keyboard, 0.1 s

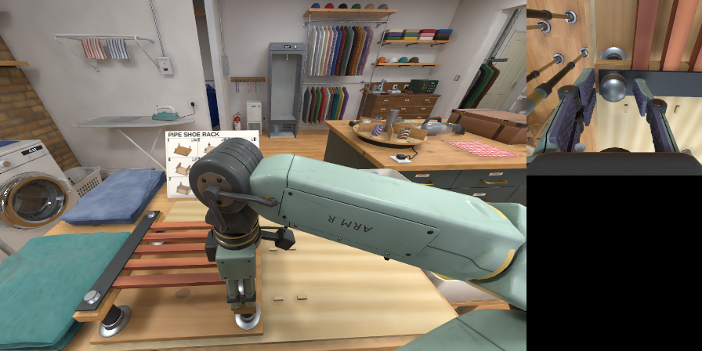R -37 351 175, 1 100 0, -6 0 100, 46. Base. Camera 510, 0 52 85, 100 0 0

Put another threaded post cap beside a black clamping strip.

> z7
